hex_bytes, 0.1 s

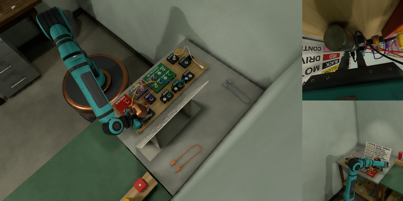R -86 977 382, 72 50 47, -55 0 84, 21. Camera 1019, -6 90 43, 100 7 0

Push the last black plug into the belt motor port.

7F58047F3800800800CF9
